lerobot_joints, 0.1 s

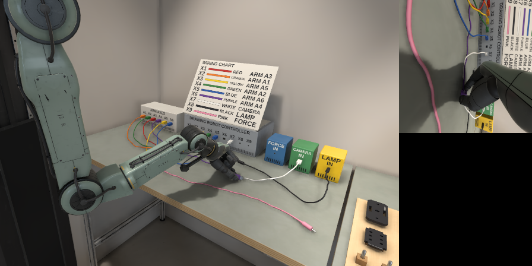R joints -47 -3 113 9 -57 -72, 441 395 18, 70 10 -71, -19 98 -5, 0, tips 20 43 148, 22 72 149, 8 53 79, -13 49 70. Torso joints 662. Base. Camera 514 -430 493, -24 90 -36, 96 27 4
{"j1.pos": -47.2, "j2.pos": -3.2, "j3.pos": 113.4, "j4.pos": 8.6, "j5.pos": -57.4, "j6.pos": -71.7, "grip.pos": 0, "thumb_x.pos": 19.8, "thumb_y.pos": 43.4, "thumb_z.pos": 147.9, "index_x.pos": 21.8, "index_y.pos": 71.8, "index_z.pos": 149.2, "middle_x.pos": 8.4, "middle_y.pos": 52.6, "middle_z.pos": 78.7, "ring_x.pos": -13.3, "ring_y.pos": 49.5, "ring_z.pos": 70.5, "t1.pos": 662.3, "forward.pos": 0.0, "left.pos": 0.0, "turn_left.pos": 0.0}

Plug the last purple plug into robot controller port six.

{"j1.pos": -48.0, "j2.pos": -3.0, "j3.pos": 114.0, "j4.pos": 6.6, "j5.pos": -57.9, "j6.pos": -69.0, "grip.pos": 0, "thumb_x.pos": 20.9, "thumb_y.pos": 54.0, "thumb_z.pos": 144.8, "index_x.pos": 23.3, "index_y.pos": 61.3, "index_z.pos": 146.2, "middle_x.pos": 8.4, "middle_y.pos": 53.6, "middle_z.pos": 76.2, "ring_x.pos": -13.2, "ring_y.pos": 50.1, "ring_z.pos": 68.4, "t1.pos": 662.3, "forward.pos": 0.0, "left.pos": 0.0, "turn_left.pos": 0.0}
